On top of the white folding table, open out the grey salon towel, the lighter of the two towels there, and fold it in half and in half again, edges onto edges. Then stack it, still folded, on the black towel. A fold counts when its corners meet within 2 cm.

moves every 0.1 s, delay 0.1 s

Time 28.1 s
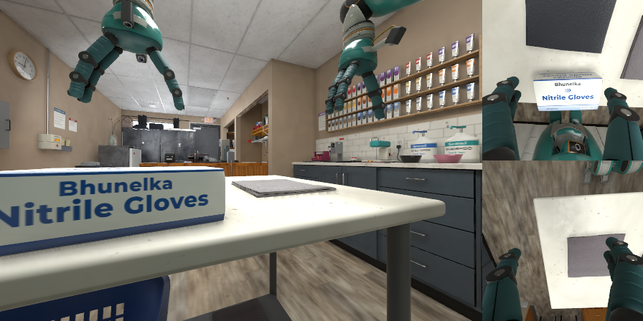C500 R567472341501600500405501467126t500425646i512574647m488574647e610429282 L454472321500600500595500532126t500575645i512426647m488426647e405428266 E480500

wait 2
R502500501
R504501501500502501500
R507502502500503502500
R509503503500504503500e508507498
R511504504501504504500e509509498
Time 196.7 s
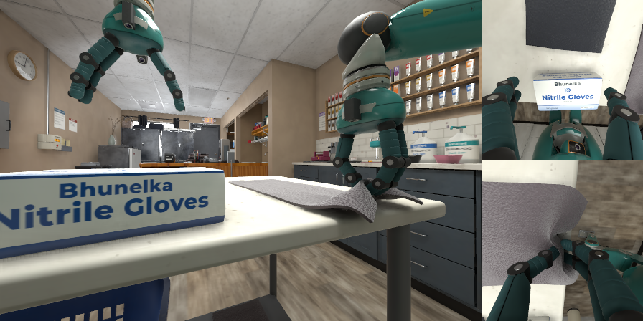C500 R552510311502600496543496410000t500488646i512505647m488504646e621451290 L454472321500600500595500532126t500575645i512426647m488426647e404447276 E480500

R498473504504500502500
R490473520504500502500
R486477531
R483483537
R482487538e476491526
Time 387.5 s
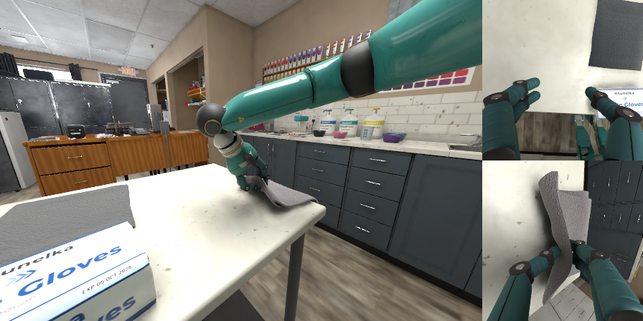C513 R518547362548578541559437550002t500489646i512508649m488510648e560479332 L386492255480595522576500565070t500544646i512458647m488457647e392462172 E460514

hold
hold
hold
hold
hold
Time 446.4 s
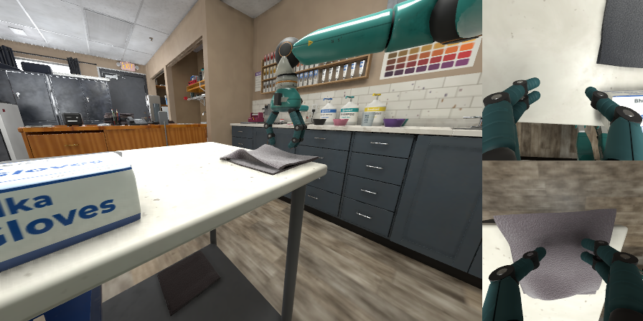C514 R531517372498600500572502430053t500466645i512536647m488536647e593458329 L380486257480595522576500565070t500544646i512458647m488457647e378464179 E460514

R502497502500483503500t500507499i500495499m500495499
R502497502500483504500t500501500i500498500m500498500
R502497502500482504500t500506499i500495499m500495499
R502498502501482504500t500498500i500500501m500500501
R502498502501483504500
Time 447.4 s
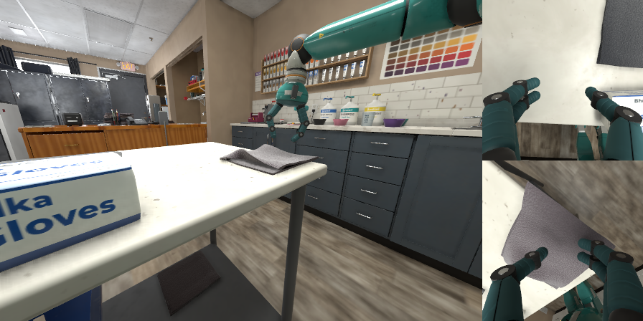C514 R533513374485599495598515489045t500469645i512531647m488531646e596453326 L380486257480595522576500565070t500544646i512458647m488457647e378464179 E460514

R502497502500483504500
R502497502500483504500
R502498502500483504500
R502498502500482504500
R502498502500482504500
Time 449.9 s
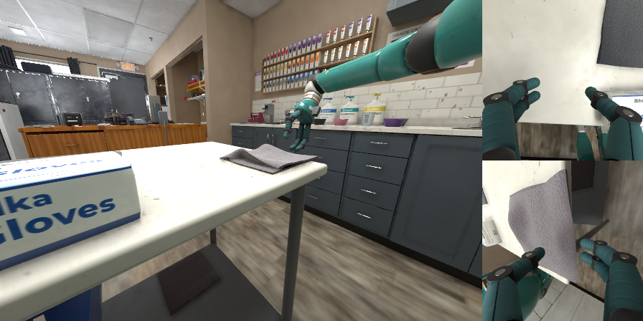C514 R541520382454579461560561551054t500464645i512535646m488534646e589471334 L380485257480595522576500565070t500544646i512458647m488457647e378464179 E460514

R493518495496500505500
R491511492
R490505491
R491502493
R494501495
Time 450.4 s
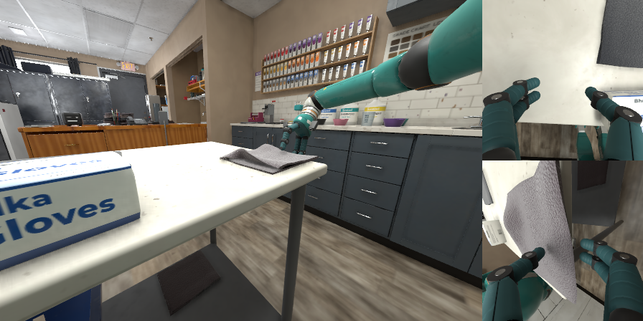C514 R537528379448573456556568547054t500464645i512535646m488534646e589476334 L380485257480595522576500565070t500544646i512458647m488457647e378464179 E460514

R497500498
R499500499
hold
hold
R501500501t500504500i500496500m500496500
R501499501i500495500
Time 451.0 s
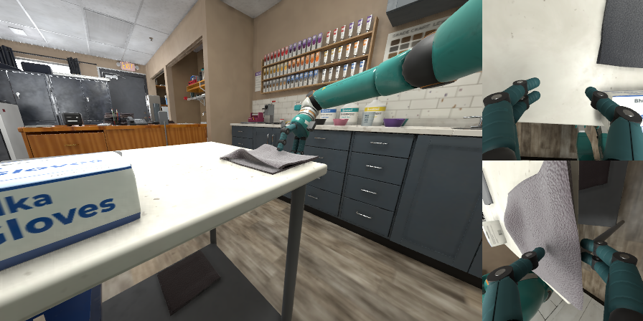C514 R535528377448573456556568547054t500464645i512535646m488534646e590476333 L380485257480595522576500565070t500544646i512458647m488457647e378464179 E460514

R501499501t500504500i500495500m500495500
R501498501t500504500i500495500m500495500
R501498501t500504500i500495500m500496500
R501499501t500504500i500495500m500496500
R502499501t500504500i500495500m500496500
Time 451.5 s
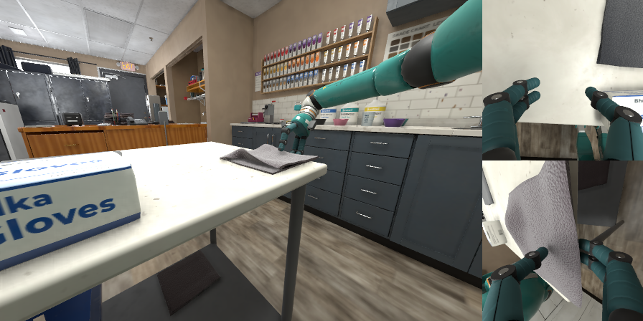C514 R536527378448573456556568547042t500470645i512528647m488528646e589475333 L380485257480595522576500565070t500544646i512458647m488457647e378464179 E460514

R502499501t500504500i500495500m500496500
R501498501t500504500i500495500m500496500
R501498501t500504500i500495500m500496500
R501499501t500504500i500495500m500496500
R501499501t500504500i500495500m500496500
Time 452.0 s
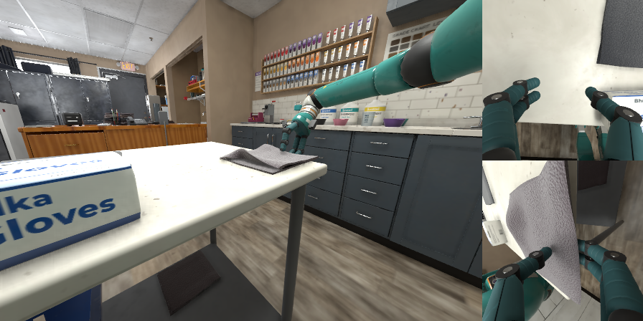C514 R537526378448573456556568547029t500475645i512521646m488523646e589475334 L380485257480595522576500565070t500544646i512458647m488457647e378464179 E460514

R501499501t500504500i500495500m500496500
R502499501t500504500i500495500m500496500
R502499501t500504500i500495500m500496500
R501498501t500504500i500495500m500496500
R501498501t500504500i500495500m500496500
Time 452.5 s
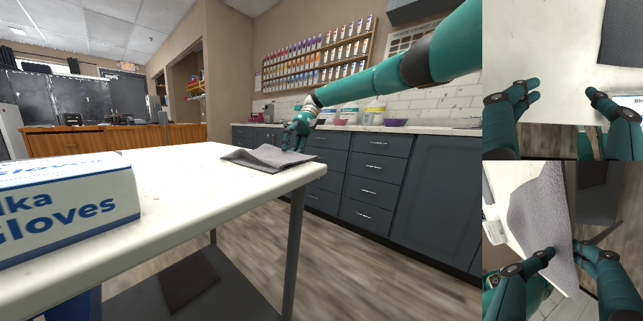C514 R537526379448573456556568547017t500481645i512514647m488517646e589475334 L380485257480595522576500565070t500544646i512458647m488457647e378464179 E460514

R501499501t500504500i500495500m500496500
R501499501t500504500i500495500m500496500
R501499501t500504500i500495500m500496500
R501499501t500504500i500495500m500496500
Rt500505500i500494499m500495500
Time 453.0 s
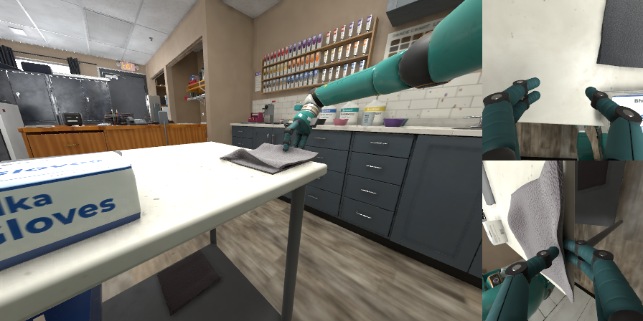C514 R538525380448573456556568547007t500486645i512508647m488512646e588475334 L380485257480595522576500565070t500544646i512458647m488457647e378464179 E460514

Rt500506500i500493499m500495500
Rt500502499i500493499m500494500
Ri500496498m500493499
Rm500492499
Rm500492499
Rt500507498i500493498m500496498
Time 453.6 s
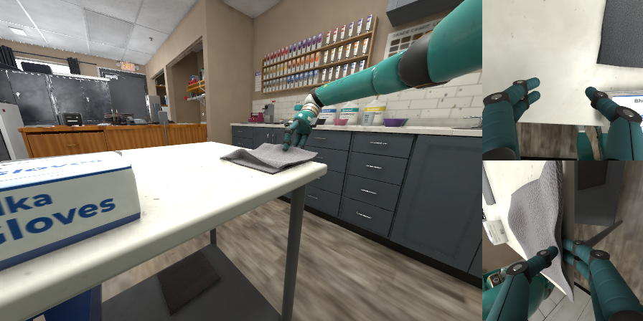C514 R538525380448573456556568547005t500485647i512506648m488507648e588475334 L380485257480595522576500565070t500544646i512458647m488457647e378464179 E460514

Rt500512495i500490496m500494496
R500498500t500515494i500487495m500492495
R499491499502500498500t500515494
R497483498505500494500
R494478496508500491500
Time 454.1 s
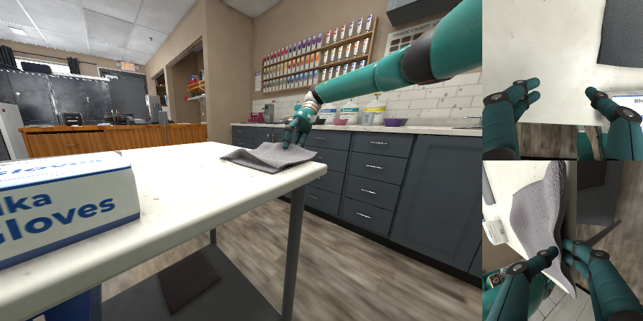C514 R538522379450575457557566549003t500485646i512506648m488505647e589474334 L380485257480595522576500565070t500544646i512458647m488457647e378464179 E460514

R491475493510499489500
R489474491511500487500
R487474489511500487500
R485474488511500488500
R484474487511500488500
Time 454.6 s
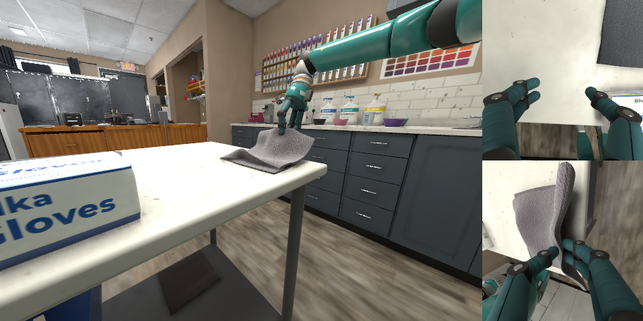C514 R533510375469591473569541560003t500486646i512507649m488506647e593460330 L380485257480595522576500565070t500544646i512458647m488457647e378464179 E460514

R483475487510500487500
R482476485510500487500
R480479484510500488500
R481481484509500490500
R483484487507500491500
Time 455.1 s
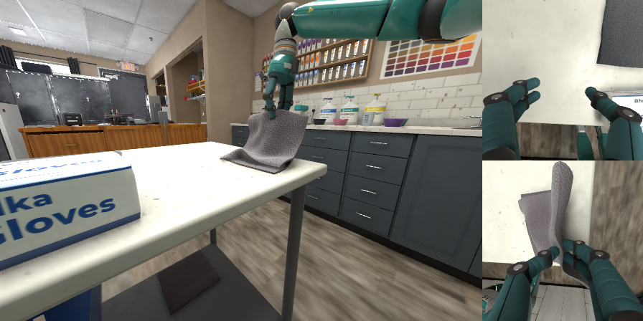C514 R524497367491599493575511565003t500487646i512507649m488506647e590457331 L380485257480595522576500565070t500544646i512458647m488457647e378464179 E460514

R487487489505500493500
R490491492504500495500
R493494494503500496500e491497504
hold
hold
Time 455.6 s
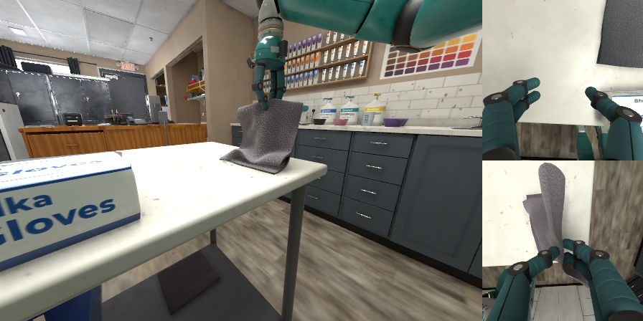C514 R518492363502600502576497565003t500487646i512507649m488507647e582459336 L380485257480595522576500565070t500544646i512458647m488457647e378464179 E460514

hold
hold
hold
hold
hold
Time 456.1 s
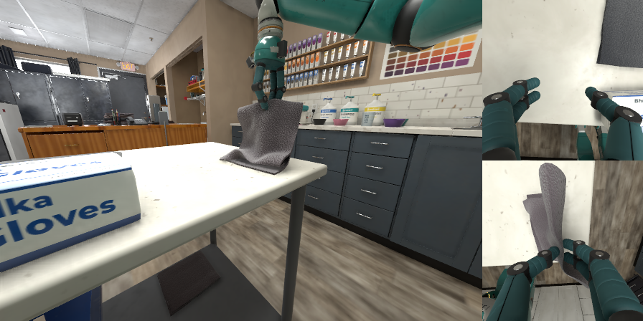C514 R518492363502600502576497565003t500487646i512507649m488507647e582459336 L380486257480595522576500565070t500544646i512458647m488457647e378464179 E460514

hold
hold
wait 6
R499497500
R499493499
R499490499499500501500e500495499
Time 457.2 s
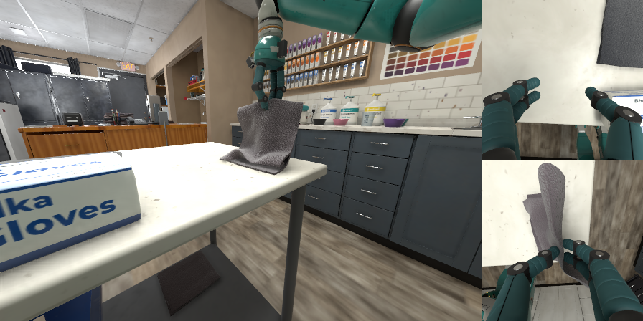C514 R518492363502600502576497565003t500487646i512507649m488507647e582459336 L380486257480595522576500565070t500544646i512458647m488457647e378464179 E460514

R499488499e499492499
R499486499e497493500
R499487499e497494500
R499489499499500501500e498495500
R499491500e498495500
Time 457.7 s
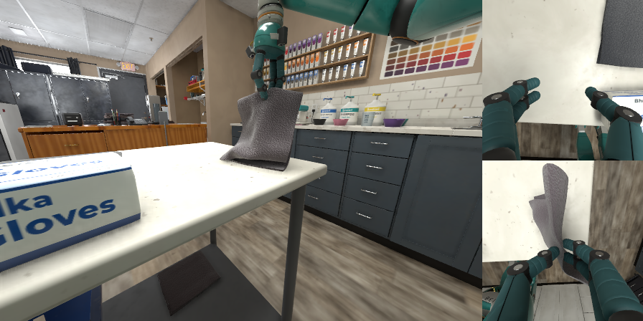C514 R518485362501600501576499565003t500487646i512507649m488507647e581456336 L380486257480595522576500565070t500544646i512458647m488457647e378465179 E460514

R499494500
R500497500
R500498500
hold
hold
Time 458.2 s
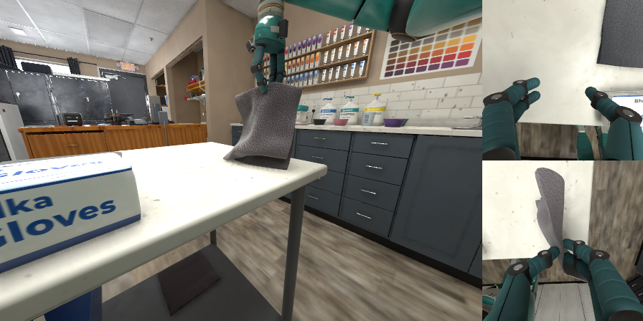C515 R516481363500600500576500565003t500487646i512507649m488507647e578453337 L378484258480595522576500565070t500544646i512458647m488457647e376463180 E460514

hold
hold
hold
hold
hold
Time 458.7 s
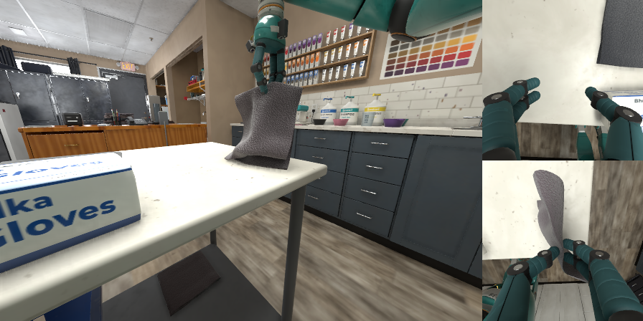C515 R516481363500600500576500565003t500487646i512507649m488507647e578453337 L378484258480595522576500565070t500544646i512458647m488457647e376463180 E460514

hold
R500495500 L500495500
R501486499e498497501 L501486499501500501500e502490500
R501478499501500501500e498489500 L501477499e504480498
R501476499e500480497 L500475499e505475497
R500483500e499481497 L500484500e505480498
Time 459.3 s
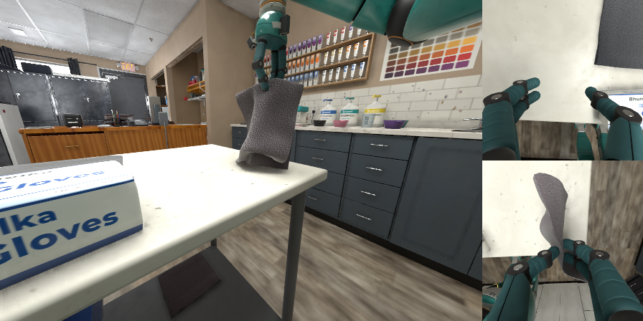C514 R518479360499600501576500565003t500487646i512507649m488507647e580454335 L380482256479595524576500565070t500544646i512458647m488457647e379462178 E460514

R499493501499500499500e498489499 L499494501499500499500e503489498
R499501501 L499502502
R499505501499500499500
hold
hold
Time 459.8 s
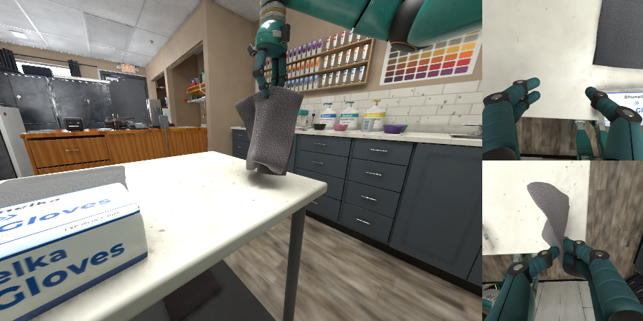C515 R518486361500600500577500564003t500487646i512507649m488507647e579460334 L380490257481596522576500565070t500544646i512458647m488457647e379468179 E460514

L500499499
hold
hold
hold
hold
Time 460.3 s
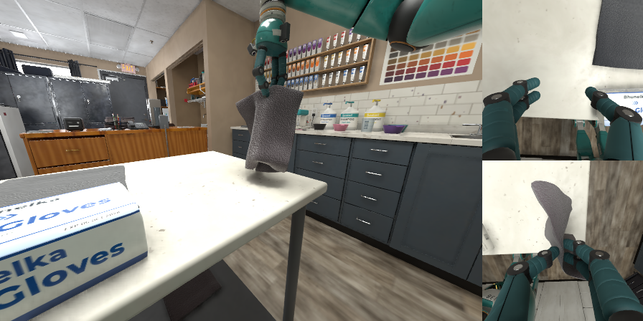C515 R518485361500600500577500564003t500487646i512507649m488507647e579460334 L380489257480595523576500565070t500544646i512458647m488457647e379467179 E460514

hold
hold
hold
hold
hold
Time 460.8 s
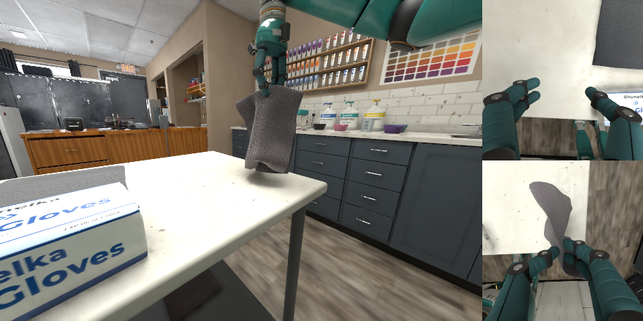C515 R518485361500600500577500564003t500487646i512507649m488507647e579460334 L380489257480595523576500565070t500544646i512458647m488457647e379467179 E460514

hold
hold
hold
hold
hold
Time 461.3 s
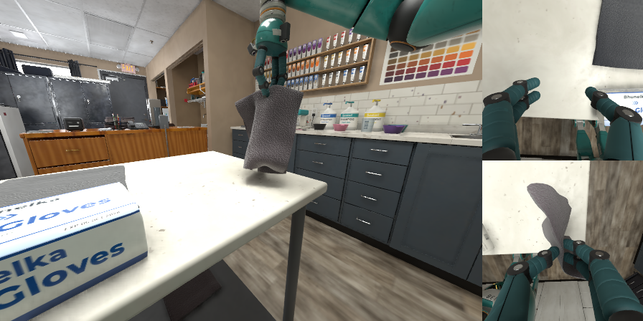C515 R518485361500600500577500564003t500487646i512507649m488507647e579460334 L380489257480595523576500565070t500544646i512458647m488457647e379467179 E460514

hold
hold
hold
hold
hold
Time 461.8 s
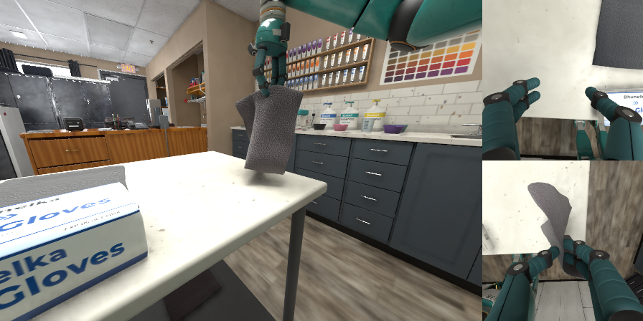C515 R518485361500600500577500564003t500487646i512507649m488507647e579460334 L380489257480595523576500565070t500544646i512458647m488457647e379467179 E460514

hold
hold
hold
hold
hold
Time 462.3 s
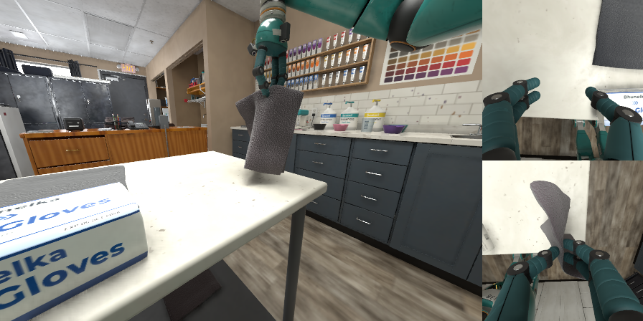C515 R518485361500600500577500564003t500487646i512507649m488507647e579460334 L380489257480595523576500565070t500544646i512458647m488457647e379467179 E460514

hold
hold
hold
hold
hold
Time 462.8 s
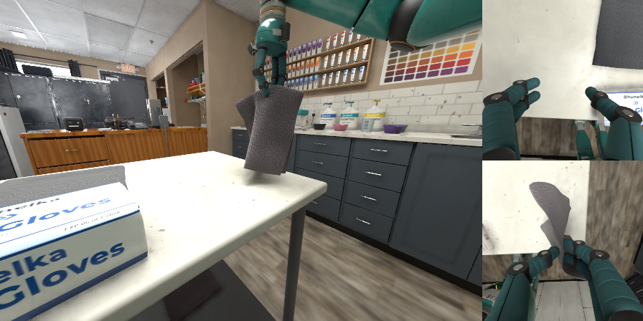C515 R518485361500600500577500564003t500487646i512507649m488507647e579460334 L380489257480595523576500565070t500544646i512458647m488457647e379467179 E460514

hold
hold
hold
hold
hold
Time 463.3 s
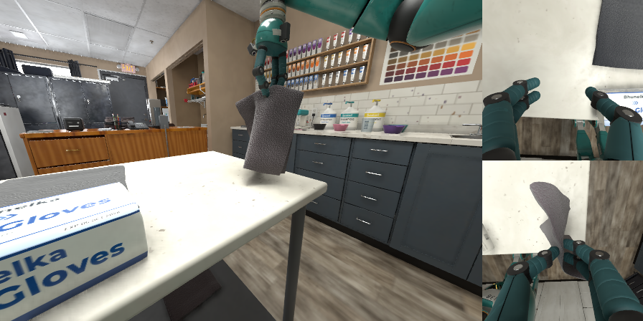C515 R518485361500600500577500564003t500487646i512507649m488507647e579460334 L380489257480595523576500565070t500544646i512458647m488457647e379467179 E460514

hold
hold
hold
R502500501500504500500e503495498
R504500503500509500500e505491497
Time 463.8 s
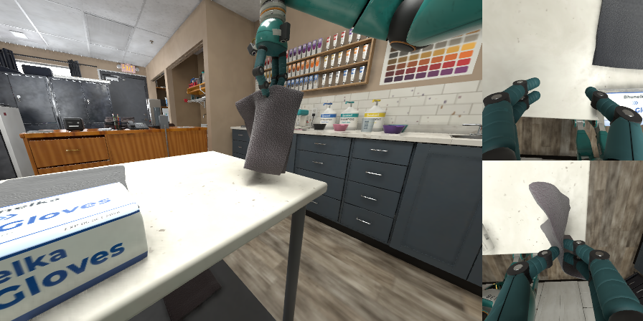C515 R518485361500600500577500564003t500487646i512507649m488507647e579460334 L380489257480595523576500565070t500544646i512458647m488457647e379467179 E460514

R506499506500514500500e507490496
R507500507500517500500e506493496
R508498507501518500500e506494495
R509501507500518500500e505497497
R508500507500518500500e504499498
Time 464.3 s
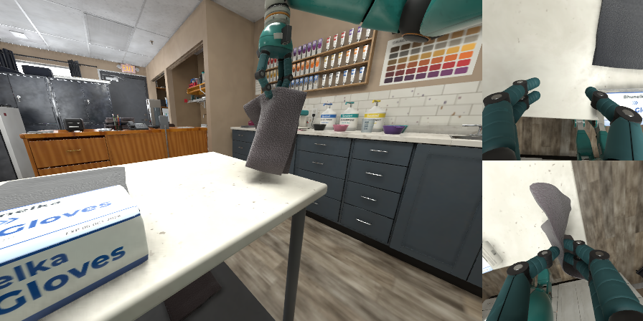C515 R521483363500600500590500543003t500487646i512507649m488507647e582454332 L381487255480595522575500566070t500544646i512458647m488457647e381465176 E460514

R508498507500518500500e503497498
R508500507500519500500
R508501507500519500500
R508500507500518499500
R508500507500518499500
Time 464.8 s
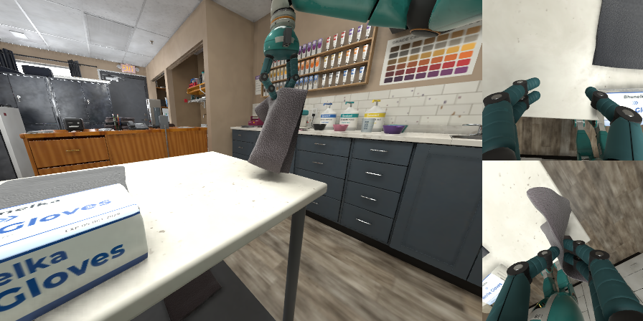C515 R525483367500600500600501510003t500487646i512507649m488506647e584452331 L381486255480595522575500566070t500544646i512458647m488457647e381465176 E460514

R508500507501518500500
R508500507501518500500
R508500507500518500500
R508500507500518500500
R507500507500518500500
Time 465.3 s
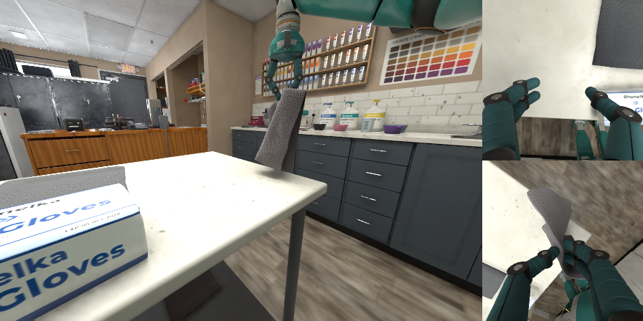C515 R529483371500600500597500476003t500487646i512507649m488506647e585452331 L381486255480595522575500566070t500544646i512458647m488457647e381465176 E460514

R507500506500518500500
R507500506500518499500
R507500507500519499500
R507500507500518500500
R507500506500518500500
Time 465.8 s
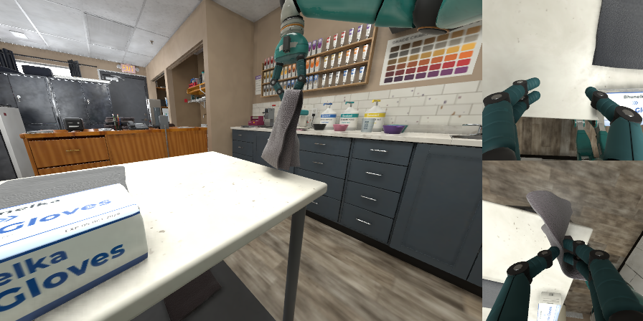C515 R533483375501600500583500444002t500487646i512507649m488506647e585452330 L381486255480595522575500566070t500544646i512458647m488457647e381465176 E460514

R507501506500518500500 L500500500
R507501506500518500500
R507500506500518500500
R507500506500518500500
R507500506500519500500
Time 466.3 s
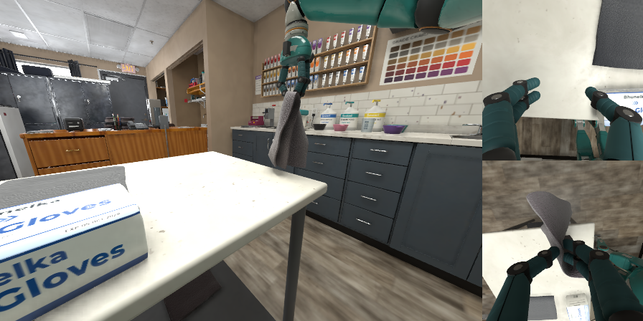C515 R537483379500600500559500419002t500487646i512507649m488506647e586452330 L381486255480595522575500566070t500544646i512458647m488457647e381465176 E460514

R507500506500519499500
R506500506500518499500
R506501506500518500500
R506501506501518500500
R507501506501518500500
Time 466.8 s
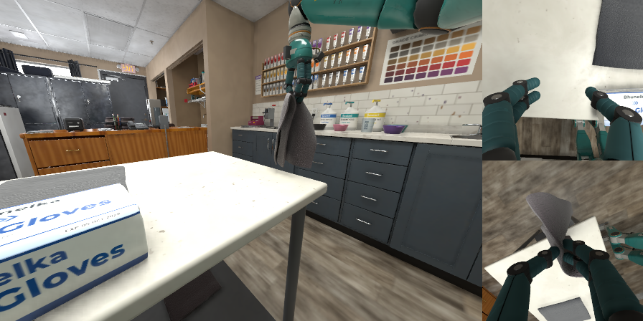C515 R541483382500600500528500404002t500487646i512507649m488506647e586452330 L381486255480595522575500566070t500544646i512458647m488457647e381465176 E460514

R506501505500518500500
R504501504500518500500
R503501504500518500500
R504502504500518500500
R504502504500518500500
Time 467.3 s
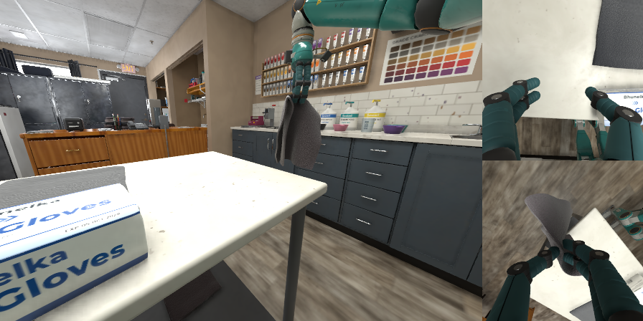C515 R543484385500600500494500400002t500487646i512506649m488506647e586452330 L381486255480595522575500566070t500544646i512458647m488457647e381465176 E460514

R504502504500518500500
R504502504500518500500
R504502504500518499500
R504501504500519499500
R504501504500519500500
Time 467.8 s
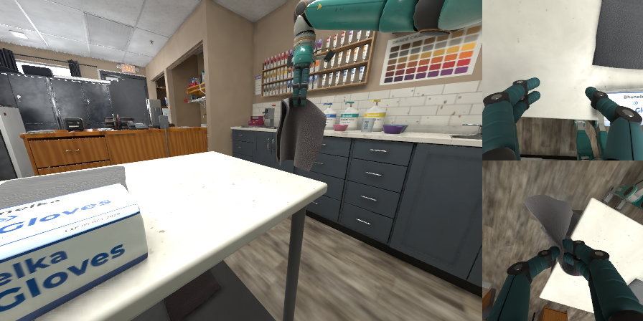C515 R546485387500600500460500408002t500487646i512506649m488506647e586453330 L381486255480595522575500566070t500544646i512458647m488457647e381465176 E460514

R504502503500518500500
R504503503500518500500
R504505504500518500500
R504509504500517500500
R503519502501511499500
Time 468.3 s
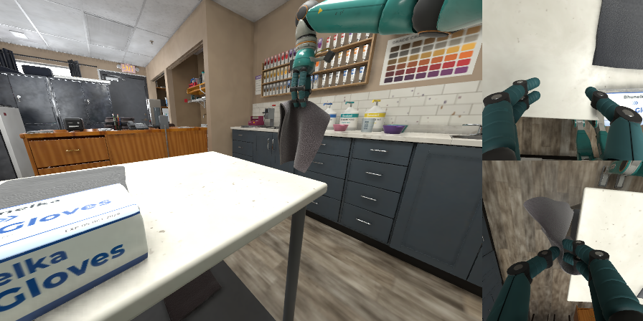C515 R548487389500600500431500428002t500487646i512506649m488506647e586453331 L381486255480595522575500566070t500544646i512458647m488457647e381465176 E460514

R502526501502504498500e509500495
R501518500
R500506500
hold
hold
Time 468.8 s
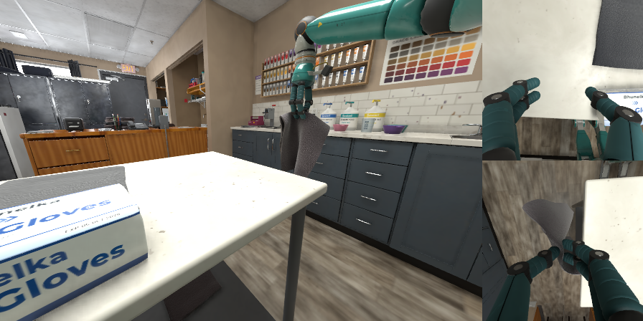C515 R549496390502600501424502435002t500487646i512506648m488506647e588454329 L381486255480595522575500566070t500544646i512458647m488457647e381465176 E460514

R500499500
R500503500
R499518500501500499500
R498533499503500497500
R494539496506500493500
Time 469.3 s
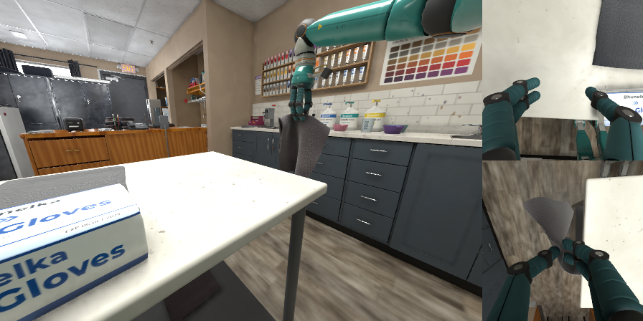C515 R549499390502600502424503435002t500487646i512506648m488506647e589454329 L381486255480595522575500566070t500544646i512458647m488457647e381465176 E460514

R490538492509500490500
R487536489510500488500
R484533487511500487500
R480529484511500487500
R477522481511500487500
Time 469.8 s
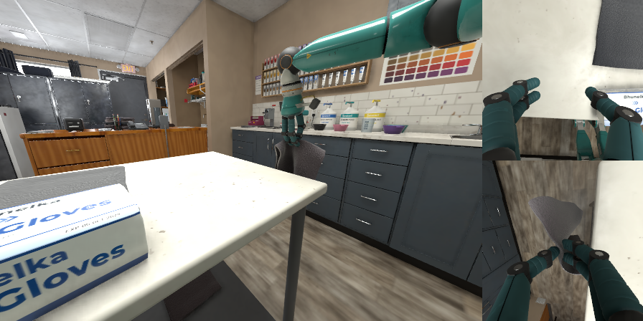C515 R543519385521596517427527437002t500487646i512506648m488506647e590459330 L381486255480595522575500566070t500544646i512458647m488457647e381465176 E460514

R479516482509500489500
R482511485508500491500
R487508489506500493500
R490505492504500495500
hold
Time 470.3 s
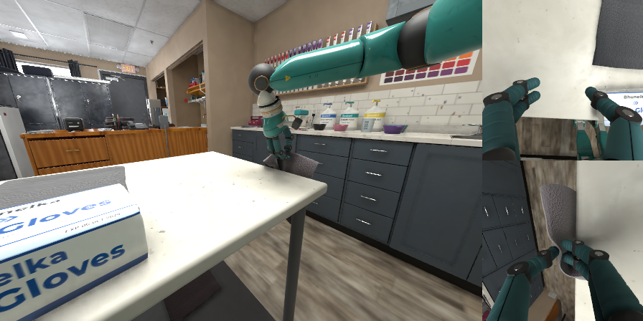C515 R534527377538586533435550443002t500486646i512505648m488505647e581466334 L381486255480595522575500566070t500544646i512458647m488457647e381465176 E460514

R499501499
hold
hold
hold
hold
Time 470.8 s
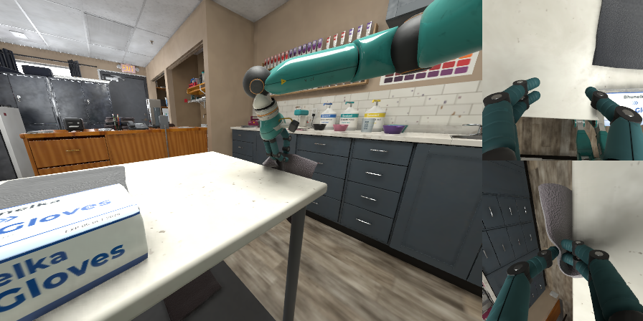C515 R533528376540585534436552444002t500486646i512505648m488505647e580467335 L381486255480595522575500566070t500544646i512458647m488457647e381465176 E460514

hold
hold
hold
hold
hold
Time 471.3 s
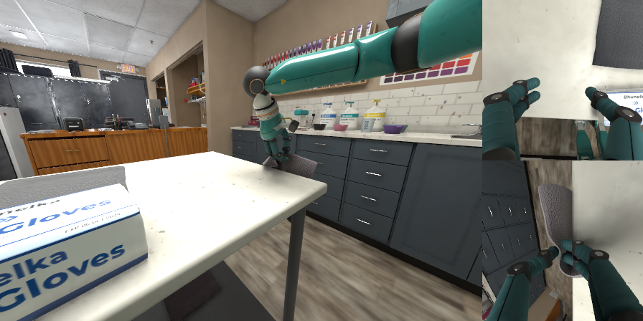C515 R533528376540585534436552444002t500486646i512505648m488505647e580467335 L381486255480595522575500566070t500544646i512458647m488457647e381465176 E460514

hold
hold
hold
hold
hold
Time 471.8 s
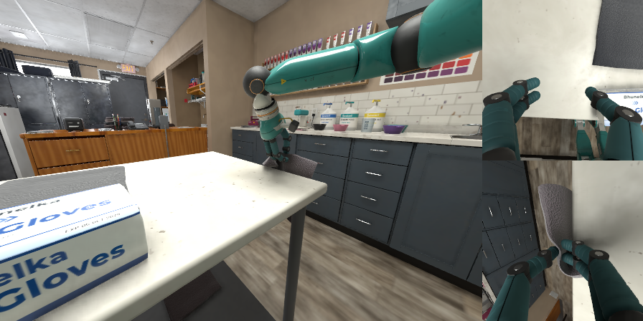C515 R533528376540585534436552444002t500486646i512505648m488505647e580467335 L381486255480595522575500566070t500544646i512458647m488457647e381465176 E460514

hold
hold
R494500495501500499500
R488501491502501498500
R483502487502501498500
R480503484502500497500
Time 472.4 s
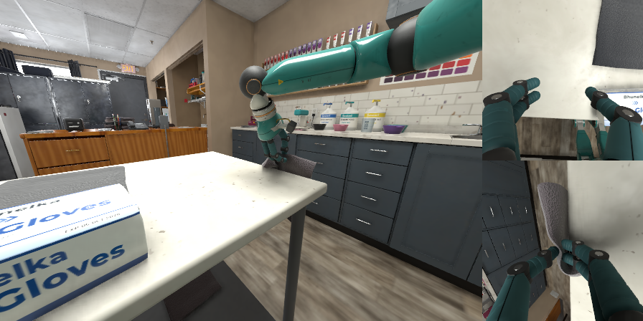C515 R530528374541584535436554445002t500486646i512505648m488505647e578468336 L381486255480595522575500566070t500544646i512458647m488457647e381465176 E460514

R479502482502500497500e480506506
R479502482502500498500e479501506
R479501483e479498505
R478501483e480497504
R478500483e478494504
